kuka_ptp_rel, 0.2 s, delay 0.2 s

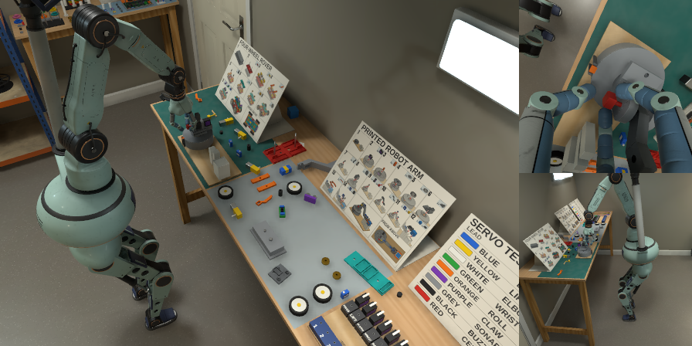R joints -17 10 128 -5 30 21, 360 111 959, 9 3 -100, 100 -1 9, 27, tips 0 -21 147, 19 11 147, -19 11 147. Torso joints 278. Base. Camera -24 -1212 2008, 34 63 -70, 88 -48 -1

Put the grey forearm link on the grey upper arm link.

PTP_REL {A1 -0.39, A2 -0.86, A3 1.42, A4 -0.26, A5 -0.54, A6 0.63}
GRIP(26.8)
